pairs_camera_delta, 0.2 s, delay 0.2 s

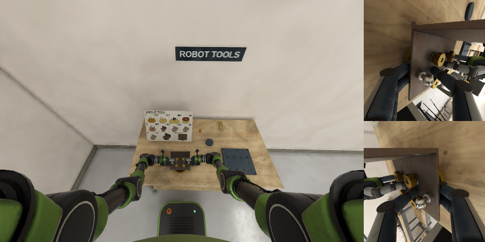R 35 339 976, -72 43 54, 69 46 55, 18, tips 0 -20 145, 12 15 146, -12 15 146. L -61 340 976, 71 40 58, 71 -47 -53, 18, tips 0 20 145, 12 -15 146, -12 -15 146. Base. Head 0 52. Camera 1025, 0 -62 -78

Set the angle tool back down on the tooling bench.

R: position x=-2 y=+7 z=+5 rotation rx=-1.7 ry=+0.5 rz=-0.4 grip=+1 thumb thumb_x=+0 thumb_y=+2 thumb_z=+0 index index_x=+0 index_y=+4 index_z=+1 middle middle_x=+0 middle_y=+2 middle_z=+1 | L: position x=+2 y=+8 z=+6 rotation rx=-1.8 ry=-0.7 rz=+0.5 grip=+2 thumb thumb_x=+0 thumb_y=-2 thumb_z=+0 index index_x=+0 index_y=-3 index_z=+1 middle middle_x=+0 middle_y=-4 middle_z=+2 | base forward=+0 left=+0 turn_left=+0.0 | head pan=-0.1 tilt=+0.0
